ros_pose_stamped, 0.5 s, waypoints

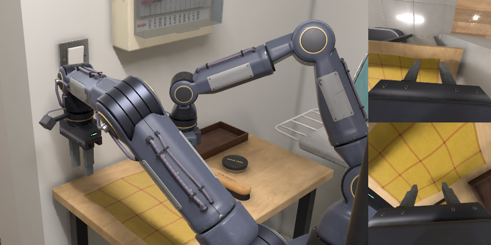R 467 -13 81, 0 1 -100, 86 -51 0, 57. L 588 203 119, 0 0 -100, 100 0 0, 45. Base. Camera -320 760 722, 65 -64 -42, -69 -72 4
right_pose: {position: {x: 0.4672, y: -0.0128, z: 0.0814}, orientation: {x: -0.870, y: -0.493, z: -0.002, w: 0.002}}
right_gripper: {position: 0.0567}
left_pose: {position: {x: 0.5881, y: 0.2028, z: 0.1186}, orientation: {x: -0.707, y: -0.707, z: 0.001, w: 0.003}}
left_gripper: {position: 0.0453}
base: {forward: 0.0000, left: 0.0000, turn_left: 0.000}

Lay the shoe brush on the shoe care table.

right_pose: {position: {x: 0.4406, y: -0.0768, z: 0.0888}, orientation: {x: -0.959, y: -0.284, z: -0.001, w: 0.003}}
right_gripper: {position: 0.0627}
left_pose: {position: {x: 0.5881, y: 0.2026, z: 0.1186}, orientation: {x: -0.707, y: -0.707, z: 0.001, w: 0.003}}
